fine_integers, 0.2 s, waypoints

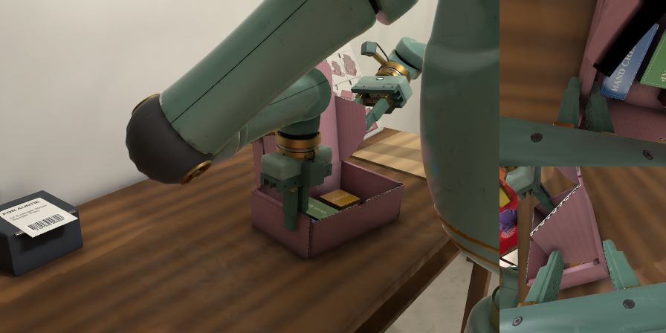R 455 -42 147, -23 84 -49, 97 15 -18, 47. L 311 192 56, 1 0 -100, 17 -99 0, 9. Base. Camera -317 619 463, 81 -44 -38, -48 -88 0
45471,-4179,14663,-14829,-15615,-6559,4730,31054,19177,5576,31293,2682,88,895,0,0,0

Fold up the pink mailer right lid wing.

45452,-3568,14672,-14841,-15605,-6557,4725,31003,19220,5149,31294,2756,46,0,0,-1,2
